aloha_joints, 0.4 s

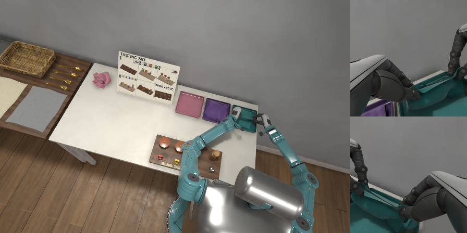R joints 76 27 -78 66 41 -16 59, 727 -82 889, 33 51 -80, 90 9 43, 0, tips 15 40 125, 22 51 126, 4 48 126. L joints 56 10 -46 72 6 -40 61, 715 24 891, 43 -43 -80, -90 -9 -43, 0, tips 18 -39 126, 19 -52 126, 7 -46 126. Torso joints 255. Base. Camera -78 345 2051, 46 7 -89, 34 -94 10
[0.985, 0.174, -0.795, 1.264, 0.112, -0.692, 1.061, 0.00, 0.018, -0.039, 0.126, 0.019, -0.052, 0.126, 0.007, -0.046, 0.126, 1.323, 0.467, -1.368, 1.145, 0.721, -0.278, 1.022, 0.00, 0.015, 0.040, 0.125, 0.022, 0.051, 0.126, 0.004, 0.048, 0.126, 0.255, 0.000, 0.000, 0.000]

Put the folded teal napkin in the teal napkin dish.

[0.891, 0.194, -0.784, 1.359, 0.035, -0.704, 1.092, 0.00, 0.018, -0.069, 0.114, 0.019, -0.034, 0.118, 0.005, -0.038, 0.121, 1.192, 0.510, -1.248, 1.263, 0.550, -0.322, 1.073, 0.00, 0.018, 0.067, 0.114, 0.019, 0.033, 0.118, 0.005, 0.039, 0.120, 0.255, 0.000, 0.000, 0.000]
